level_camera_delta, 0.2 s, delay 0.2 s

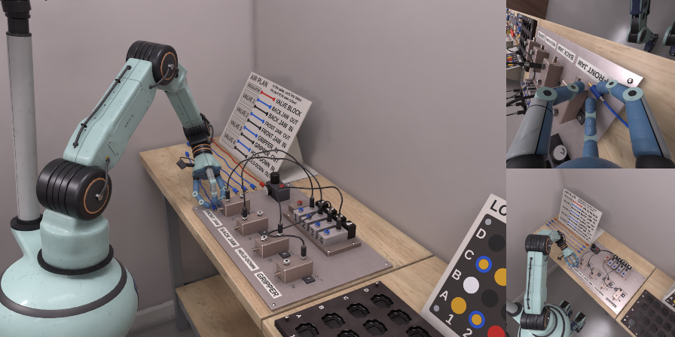R -128 730 1277, 23 63 -74, -19 77 60, 22, tips 0 -19 147, 16 9 146, -16 9 146. Camera 755, -1 44 90, 100 2 0

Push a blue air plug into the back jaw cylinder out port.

R500508500500500500502t500500499i501502501m499502501
